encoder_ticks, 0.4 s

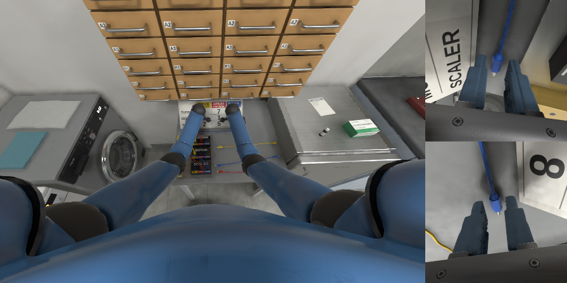R joints -9 30 63 -23 -90 100, 631 -211 30, 11 -37 -92, 99 -1 12, 24. L joints -17 34 57 -20 -90 108, 635 122 29, 12 33 -94, -99 0 -12, 24. Torso joints 624. Base. Camera 97 -3 794, 50 -2 -86, -4 -100 0
1940,2391,2768,1790,1020,3191,24,1849,2440,2691,1816,1024,3280,24,624,0,0,2048

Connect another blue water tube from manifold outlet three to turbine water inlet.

1944,2456,2635,1799,1020,3188,24,1856,2507,2548,1833,1033,3276,24,624,0,0,2048
